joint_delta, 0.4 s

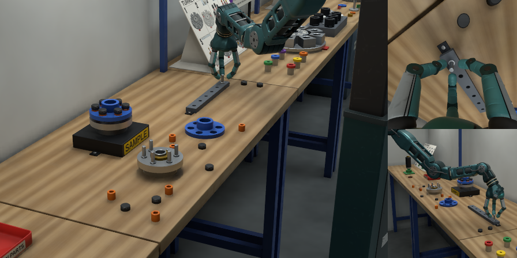R joints 30 41 61 -12 -63 -161, 573 -307 50, 0 0 -100, -68 73 0, 26, tips 0 -21 152, 19 11 152, -19 11 153. Torso joints 725. Base. Camera -645 1513 760, 55 -74 -39, -80 -60 1

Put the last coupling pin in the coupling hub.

R500501487498513504485t500509500i494497500m508495500 B500500500
